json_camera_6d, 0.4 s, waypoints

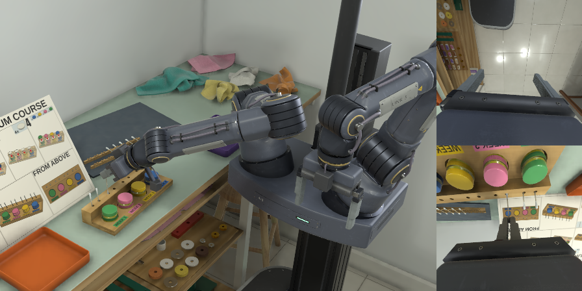R -301 74 1509, -70 33 63, -48 44 -76, 4. L 222 136 1173, -5 85 52, 79 35 -50, 110. Base. Camera 977, 5 -85 -52
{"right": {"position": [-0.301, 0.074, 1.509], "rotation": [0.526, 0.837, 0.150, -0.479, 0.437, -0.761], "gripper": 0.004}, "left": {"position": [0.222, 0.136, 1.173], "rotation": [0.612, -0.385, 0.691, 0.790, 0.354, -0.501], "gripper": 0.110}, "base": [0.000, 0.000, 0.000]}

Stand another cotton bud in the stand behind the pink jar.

{"right": {"position": [-0.302, 0.085, 1.519], "rotation": [0.527, 0.838, 0.141, -0.478, 0.430, -0.766], "gripper": 0.000}, "left": {"position": [0.222, 0.136, 1.173], "rotation": [0.611, -0.385, 0.691, 0.790, 0.352, -0.502], "gripper": 0.110}, "base": [0.000, 0.000, 0.000]}
